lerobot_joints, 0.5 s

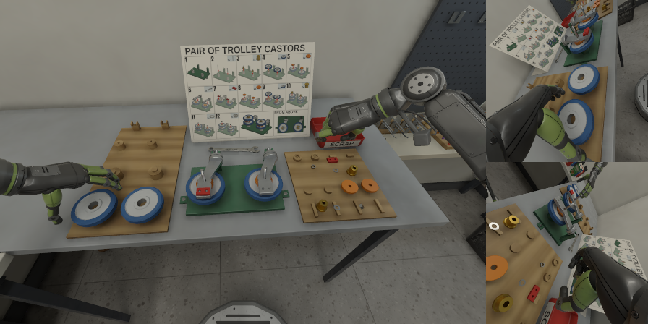R joints 62 53 -47 88 100 -77 -75, 535 -249 95, 36 4 -93, -9 100 0, 24, tips 16 20 107, 16 74 107, 6 44 74, -10 40 66, -21 39 60. L joints 119 101 -120 120 102 -57 -31, 355 364 61, 1 0 -100, -69 72 -1, 96, tips 15 19 119, 21 -113 120, 4 -114 121, -12 -114 117, -28 -111 97. Torso joints 380. Base. Head 0 48. Camera 100 1 489, 67 0 -74, 0 -100 0
{"right_j1.pos": 62.0, "right_j2.pos": 52.8, "right_j3.pos": -47.1, "right_j4.pos": 87.6, "right_j5.pos": 100.4, "right_j6.pos": -77.0, "right_j7.pos": -75.4, "right_grip.pos": 25, "right_thumb_x.pos": 16.4, "right_thumb_y.pos": 19.7, "right_thumb_z.pos": 106.5, "right_index_x.pos": 16.4, "right_index_y.pos": 74.0, "right_index_z.pos": 107.5, "right_middle_x.pos": 6.1, "right_middle_y.pos": 43.7, "right_middle_z.pos": 74.4, "right_ring_x.pos": -9.7, "right_ring_y.pos": 40.2, "right_ring_z.pos": 66.4, "right_little_x.pos": -21.2, "right_little_y.pos": 39.2, "right_little_z.pos": 59.8, "left_j1.pos": 118.6, "left_j2.pos": 100.6, "left_j3.pos": -119.8, "left_j4.pos": 120.0, "left_j5.pos": 102.3, "left_j6.pos": -57.4, "left_j7.pos": -30.6, "left_grip.pos": 100, "left_thumb_x.pos": 14.9, "left_thumb_y.pos": 19.2, "left_thumb_z.pos": 119.2, "left_index_x.pos": 20.9, "left_index_y.pos": -113.2, "left_index_z.pos": 120.0, "left_middle_x.pos": 4.3, "left_middle_y.pos": -113.8, "left_middle_z.pos": 121.3, "left_ring_x.pos": -12.5, "left_ring_y.pos": -114.4, "left_ring_z.pos": 117.3, "left_little_x.pos": -28.1, "left_little_y.pos": -111.4, "left_little_z.pos": 97.3, "t1.pos": 379.8, "forward.pos": 0.0, "left.pos": 0.0, "turn_left.pos": 0.0, "pan.pos": 0.1, "tilt.pos": 48.1}

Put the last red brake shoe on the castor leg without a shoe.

{"right_j1.pos": 54.9, "right_j2.pos": 51.9, "right_j3.pos": -46.8, "right_j4.pos": 79.0, "right_j5.pos": 100.0, "right_j6.pos": -73.0, "right_j7.pos": -88.0, "right_grip.pos": 26, "right_thumb_x.pos": 16.2, "right_thumb_y.pos": 19.3, "right_thumb_z.pos": 106.7, "right_index_x.pos": 16.1, "right_index_y.pos": 74.0, "right_index_z.pos": 107.4, "right_middle_x.pos": 6.0, "right_middle_y.pos": 43.8, "right_middle_z.pos": 74.3, "right_ring_x.pos": -9.8, "right_ring_y.pos": 40.2, "right_ring_z.pos": 66.6, "right_little_x.pos": -21.0, "right_little_y.pos": 39.2, "right_little_z.pos": 60.0, "left_j1.pos": 118.6, "left_j2.pos": 100.6, "left_j3.pos": -119.8, "left_j4.pos": 120.0, "left_j5.pos": 102.3, "left_j6.pos": -57.4, "left_j7.pos": -30.6, "left_grip.pos": 100, "left_thumb_x.pos": 15.0, "left_thumb_y.pos": 19.5, "left_thumb_z.pos": 119.1, "left_index_x.pos": 20.9, "left_index_y.pos": -113.2, "left_index_z.pos": 120.1, "left_middle_x.pos": 4.3, "left_middle_y.pos": -114.0, "left_middle_z.pos": 121.3, "left_ring_x.pos": -12.5, "left_ring_y.pos": -114.4, "left_ring_z.pos": 117.4, "left_little_x.pos": -28.5, "left_little_y.pos": -111.1, "left_little_z.pos": 97.7, "t1.pos": 379.8, "forward.pos": 0.0, "left.pos": -0.2, "turn_left.pos": 0.0, "pan.pos": 0.2, "tilt.pos": 48.0}
